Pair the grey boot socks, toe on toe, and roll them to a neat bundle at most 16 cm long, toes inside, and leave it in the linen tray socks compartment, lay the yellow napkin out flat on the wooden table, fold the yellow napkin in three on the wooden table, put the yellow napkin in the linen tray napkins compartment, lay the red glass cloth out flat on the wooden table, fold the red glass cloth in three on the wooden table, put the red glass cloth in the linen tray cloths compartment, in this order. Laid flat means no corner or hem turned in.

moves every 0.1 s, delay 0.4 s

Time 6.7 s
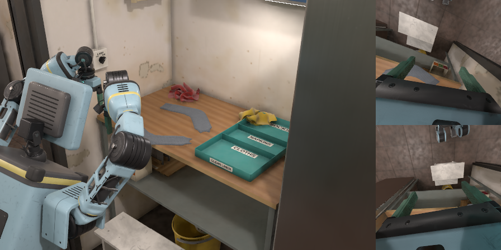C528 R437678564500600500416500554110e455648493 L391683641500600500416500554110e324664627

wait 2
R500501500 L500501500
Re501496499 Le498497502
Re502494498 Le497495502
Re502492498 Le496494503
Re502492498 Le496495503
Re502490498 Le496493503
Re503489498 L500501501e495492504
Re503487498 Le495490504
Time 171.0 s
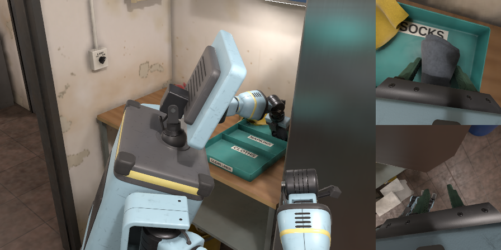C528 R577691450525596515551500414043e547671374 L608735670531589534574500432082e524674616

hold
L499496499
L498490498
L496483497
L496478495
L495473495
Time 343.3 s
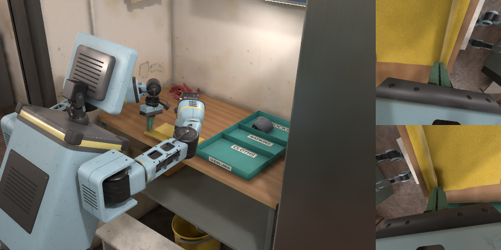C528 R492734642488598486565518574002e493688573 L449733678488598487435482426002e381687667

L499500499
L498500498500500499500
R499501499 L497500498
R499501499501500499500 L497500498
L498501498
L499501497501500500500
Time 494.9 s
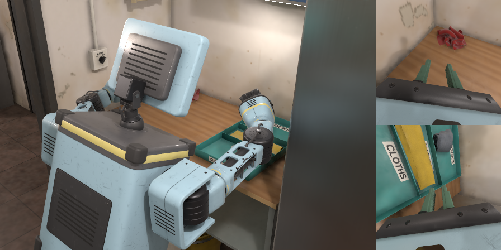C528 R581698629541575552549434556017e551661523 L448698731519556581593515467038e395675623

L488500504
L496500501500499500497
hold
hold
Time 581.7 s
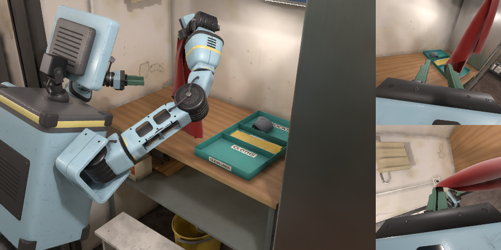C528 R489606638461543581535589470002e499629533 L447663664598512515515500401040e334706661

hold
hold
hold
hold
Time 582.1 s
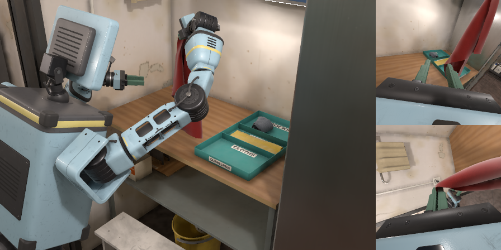C528 R489606638461543581535589470002e499629533 L447664664598512515515500401040e334706661

hold
hold
L501500499499502500500
L502500498498505499503
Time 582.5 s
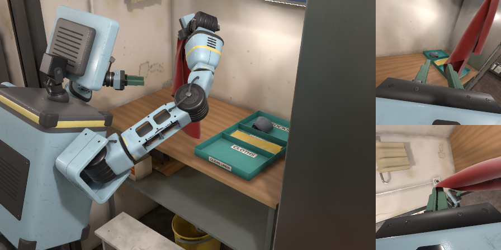C528 R489606638461543581535589470002e499629533 L447664664598512515515500401040e334706661

L503499497498508499500
L504498496497511500496
L506497494497513500500
L508498492496514500500
L510498491496515499500
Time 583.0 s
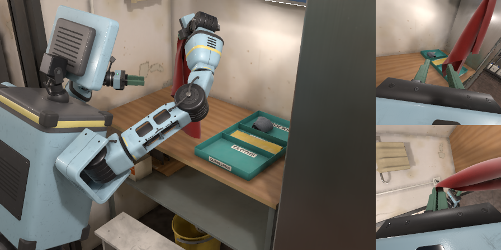C528 R489606638461543581535589470002e499629533 L448664664599512510510498400043e333705661

L511498490496515499500
L511497488496515499500
L512497487496515500496
L513497487496515500500
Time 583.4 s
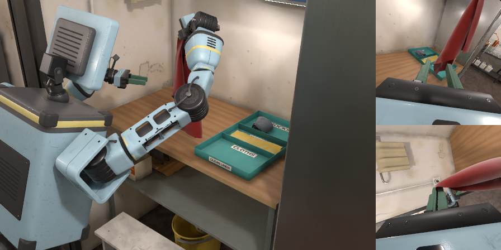C528 R489606638461543581535589470002e499629533 L451662661599512489490493401038e334702663

L514497486496515499496
L516497483496514499500
L519496481497513500500
L520497480497512500500
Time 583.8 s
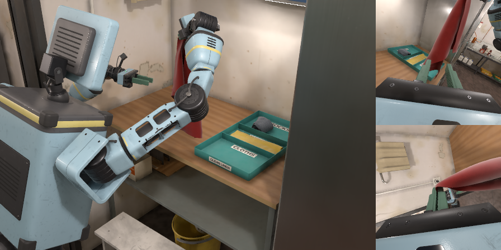C528 R489606638461543581535589470002e499629533 L456661656594509466468487406034e342702663

L520497480497511499500
L519498481498509500503
L517498483498507500500
L513499487498505500494
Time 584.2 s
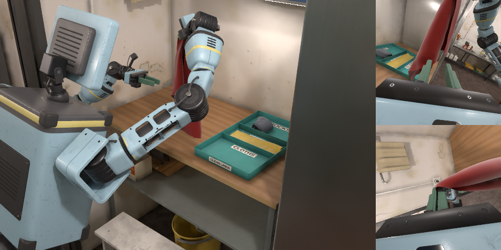C528 R489606638461543581535589470002e499629533 L464660648585506447449483416033e355701661

L509499491499504500500
L504499495
L501500499
hold
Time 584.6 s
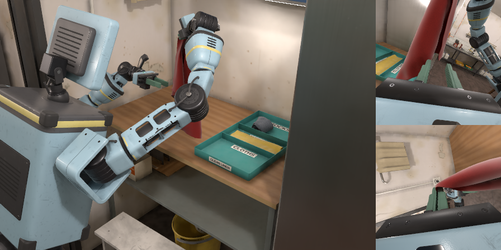C528 R489606638461543581535589470002e499629533 L471659640577503436438480424036e366700658

hold
hold
hold
hold
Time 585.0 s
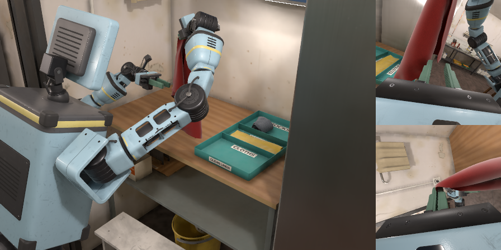C528 R489606638461543581535589470002e499629533 L473659639575503434436480426030e370699657

L502500498500501500503
L504500497500502500495
L506500495499503500500
L508501494499504501491
L509501493500505501500
L509500492500505500500
L509500491499504500500
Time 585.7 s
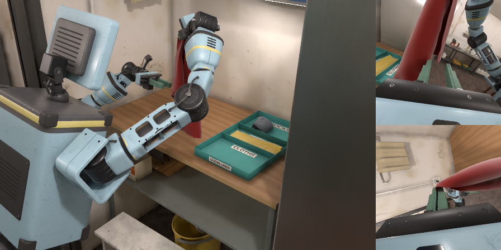C528 R488606638461543581535589470002e499629533 L474658638574503433435480427031e371698656

L509500491
L509500492
L508500492500500500503
L506500494500500500503
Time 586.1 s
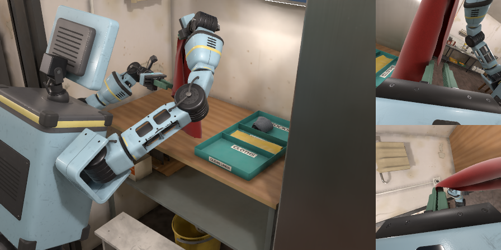C528 R489606638461543581535589470002e499629533 L477659636570503429431479431022e376696654

L504500496500500500495
hold
hold
L500500500
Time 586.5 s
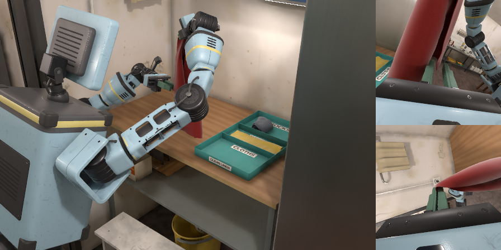C528 R489606638461543581535589470002e499629533 L481659631568502427429478433025e380695652

hold
hold
hold
hold
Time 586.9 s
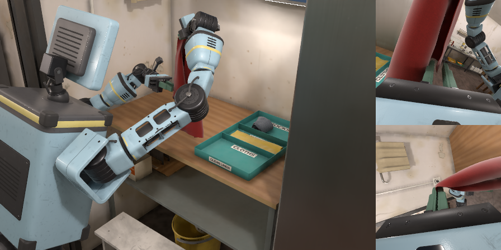C528 R489606638461543581535589470002e499629533 L482659630568502427429478433020e381695652

hold
L500500500500500500480
hold
hold
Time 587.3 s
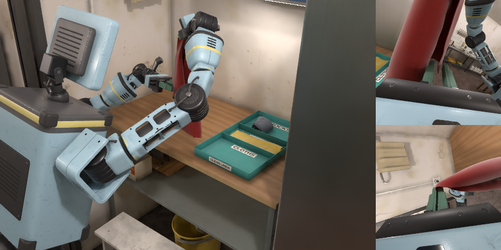C528 R489606638461543581535589470002e499629533 L483659630568502427429478433020e381695652

hold
hold
hold
hold
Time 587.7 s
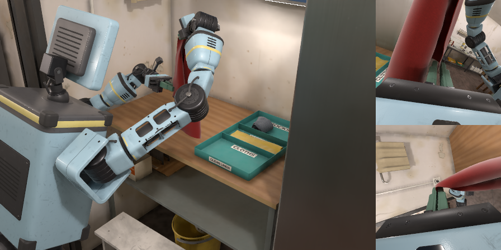C528 R489606638461543581535589470002e499629533 L483659630568502427429478433002e381695652

hold
hold
hold
hold
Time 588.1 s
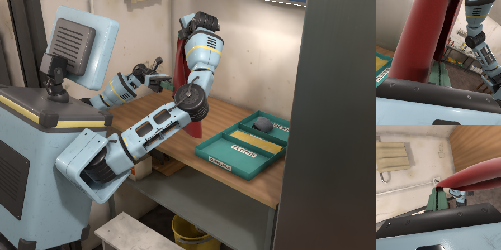C528 R489606638461543581535589470002e499629533 L483659630568502427429478433002e381695652

hold
hold
hold
hold
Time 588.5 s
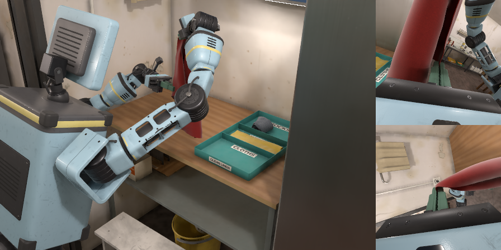C528 R489606638461543581535589470002e499629533 L483659630568502427429478433002e381695652

hold
hold
hold
hold
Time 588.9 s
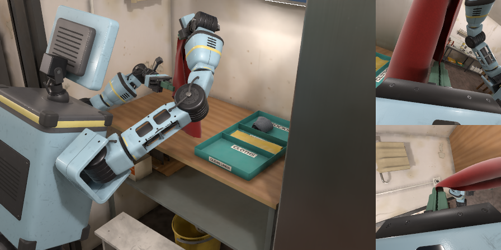C528 R489606638461543581535589470002e499629533 L483659630568502427429478433002e381695652

hold
hold
hold
hold
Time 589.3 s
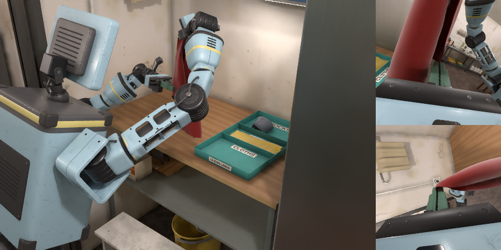C528 R489606638461543581535589470002e499629533 L483659630568502427429478433002e381695652

hold
hold
R500501500499500501500 L499500502503498501500
R500501500499501502500 L497499504506497501500
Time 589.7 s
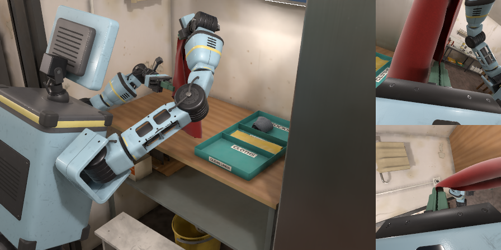C528 R489606638461543581535589470002e499629533 L483659630568502427429478433002e381695652

R500501501500502503500 L495497506509496501500
R501502501500502504500 L494497508511495501500
R501503501500502504500 L493497510513494501500
R501503501500502505500 L492496513515494502500
R500503501500503505500 L491495514516494502500
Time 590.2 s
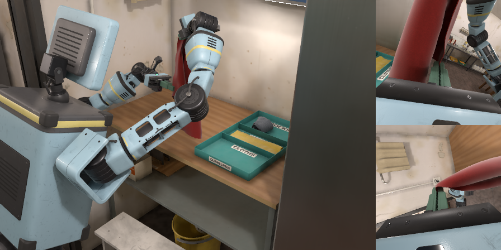C528 R489606638461543581534589469002e499629533 L482659631569505428430480431002e379694653

R500503500500503505500 L491494513516493501500
R501503500500503504500 L492494513515493501500
R501503501500502505500 L492493514515493502500
R501503501501502505500 L491493514515493502500
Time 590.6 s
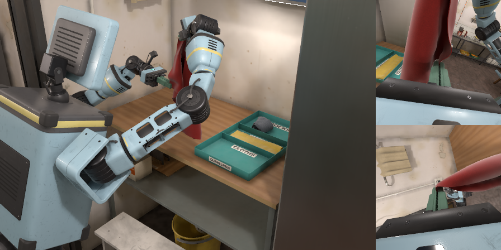C528 R489607639461541582528591468002e500630531 L479657635575518436436491423002e375689658

R501504501501503505500 L491493514515493501500
R501504501500503505500 L491493514515493501500
R501504501500502505500 L491492515516493502500
R501504501500502504500 L491491516516493502500
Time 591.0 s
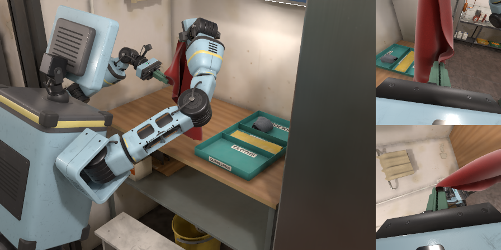C528 R489609639462538584520592467002e502632530 L476655641580534450444509417002e369681663

R501504501500503504500 L491490518515493502500
R501504501500503505500 L490490518515494502500
R501505501500503505500 L489489518515493502500
R501505501500503505500 L490488518515493501500
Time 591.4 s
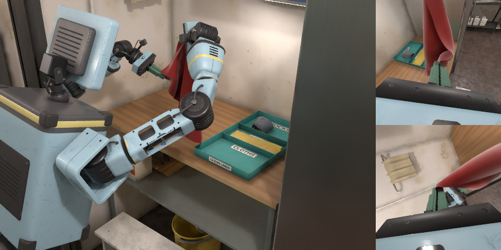C528 R490610639462535586511594467002e503634528 L472652647583545468453527416002e365673666

R501506501500502505500 L490487518516493501500
R502506501500502505500 L491487517516493502500
R502505501500503505500e502502494 L492487516515493502500
R501505501500503504500 L493486515515494501500e498488500
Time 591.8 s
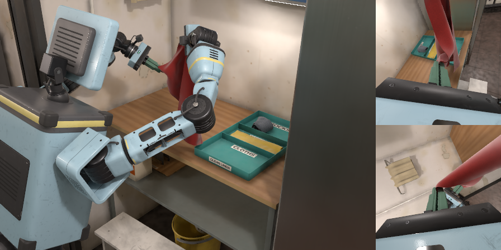C528 R490612640463532587502594467002e505635526 L467647655584553491461547421002e361665668

R500505501501502504500 L493486514515493501500
R501507502500502505500 L493487513515493502500
R502503501500503505500 L493484512516493502500
R502506501500503505500 L494486512515493502500
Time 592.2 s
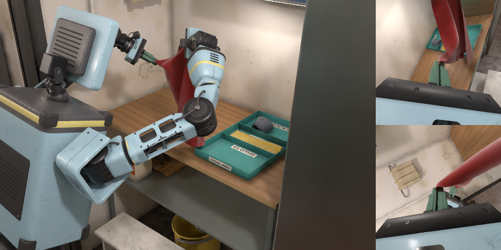C528 R491615640465529589494594467002e506637525 L463641663583555512468564430002e358658668

R501507501501503505500e502501494 L495485512515493501500
R501507501500502505500 L495484511515493501500
R501507501500502505500 L495485511515494501500
R502509502500503504500 L496487510514494502500
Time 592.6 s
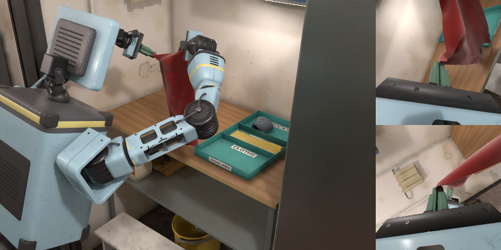C528 R491617641466527590486593467002e507639523 L460635669579552533472578443002e357653668

R501505501500502504500 L496486508513494501500
R500503501500501503500 L497488505510496501500
R500503501500501502500 L498493503507497501500
R500502501500501501500 L499496502
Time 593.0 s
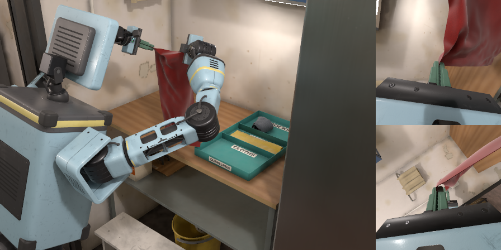C528 R491620641467524592478592468002e507640521 L457628674574544551475588460002e356647667

hold
hold
hold
hold
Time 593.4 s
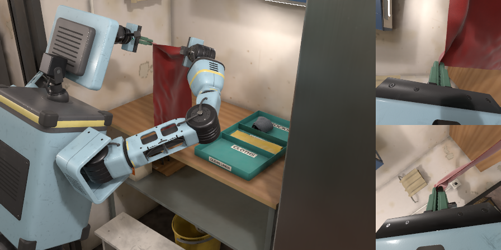C528 R492622642469522592473591469002e508640520 L456623676569537563476593472002e357644666

hold
hold
hold
hold
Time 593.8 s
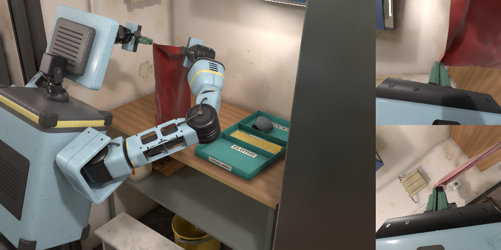C528 R492623642469522592473591469002e508640520 L456623677569536563476593472002e357643666

hold
hold
hold
hold
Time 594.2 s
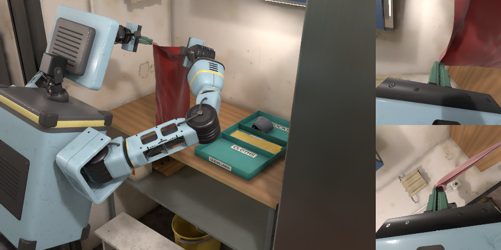C528 R492622642469522592473591469002e508640520 L456623677569536563476593472002e357643666

hold
hold
hold
hold
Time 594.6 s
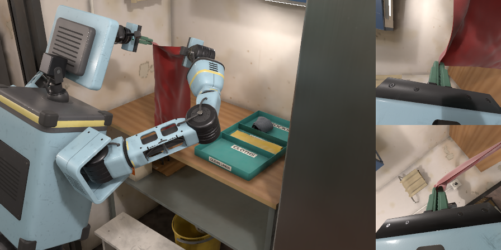C528 R492622642469522592473591469002e508640520 L456623677569536563476593472002e357643666

hold
hold
hold
hold
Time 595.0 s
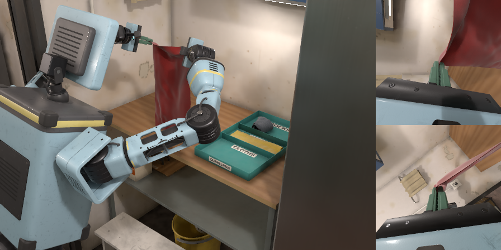C528 R492622642469522592473591469002e508640520 L456623677569536563476593472002e357643666

hold
hold
hold
hold
hold
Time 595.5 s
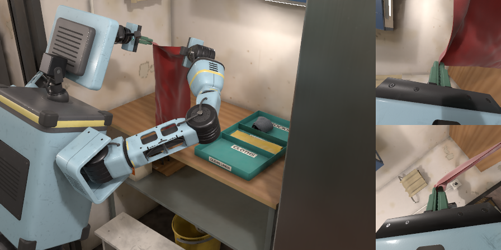C528 R492622642469522592473591469002e508640520 L456623677569536563476593472002e357643666

R517500517500502499500 L514499519
R533499534500504498500 L528498538
R539501543500504498500 L534500546
R538500541501504497500 L532499543
R528499530501504498500 L523498532
R519498519501503499500 L515497521
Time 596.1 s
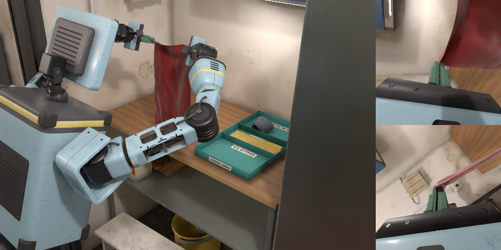C528 R496622646471523593474592470002e507641523 L459622682568537563476593472002e358643665

R516498515501503499500 L512498516
R516499515500503499500 L513499516
R516500516500502499500 L513500518
R511500511 L508499513
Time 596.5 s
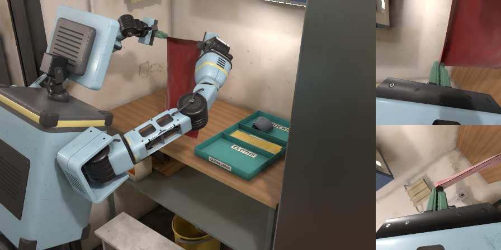C528 R510622662476523594475592471002e500641542 L472622698568537563476593472002e368643662

R505500504500501499500
L499498500
hold
L500500501
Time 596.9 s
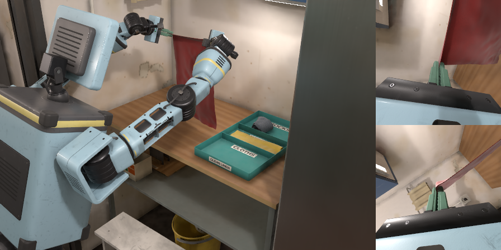C528 R516622668478523595476593472002e490639555 L477622704569537563476593472002e374642658

hold
hold
hold
hold
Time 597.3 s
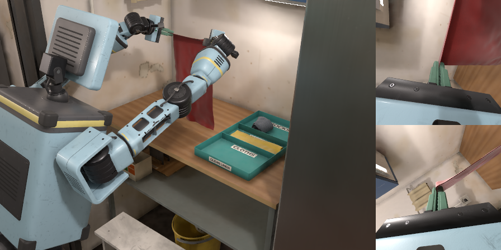C528 R517622669479523595476593472002e487638558 L477622705569536563476593472002e375641658

hold
hold
hold
hold
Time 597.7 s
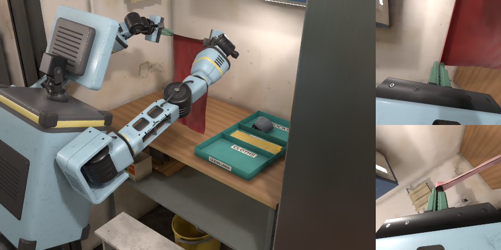C528 R517622669479523595476593472002e487638558 L477622706569536563476593472002e375641658

hold
hold
hold
hold
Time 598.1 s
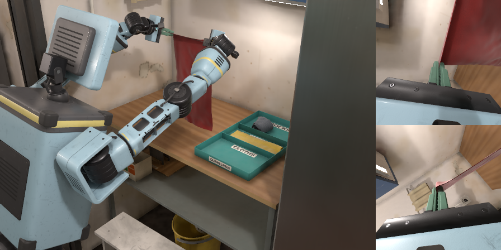C528 R517622669479523595476593472002e487638558 L477622706569536563476593472002e375641658

hold
hold
hold
hold
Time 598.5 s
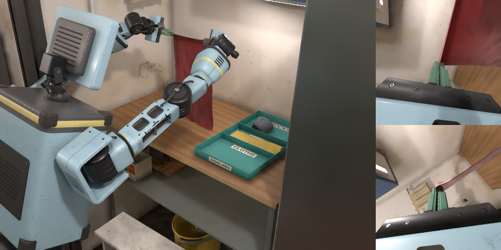C528 R517622669479523595476593472002e487638558 L477622706569536563476593472002e375641658

hold
hold
hold
hold
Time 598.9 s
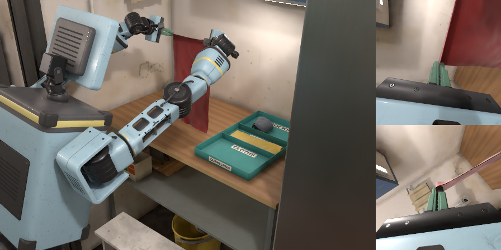C528 R517622669479523595476593472002e487638558 L477622706569536563476593472002e375641658

hold
hold
hold
hold
